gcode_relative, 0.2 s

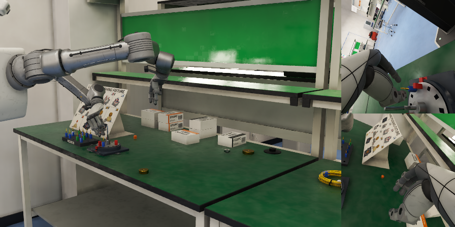R 661 -396 242, -5 8 -100, 75 66 2, 40, tips 14 23 134, 26 79 135, 7 79 135, -11 43 71. L 478 -208 95, 3 -47 -88, 98 20 -7, 11, tips 15 -32 134, 16 -70 135, 7 -47 80, -11 -44 71. Base. Camera -944 -1372 515, 86 47 -18, 48 -88 0

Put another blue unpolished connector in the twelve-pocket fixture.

T1 G91 G1 X0.0 Y0.0 Z0.0 A0.0 B0.0 C0.0 S40.2
T2 G91 G1 X7.0 Y25.9 Z7.0 A-0.3 B0.0 C5.8 S10.8
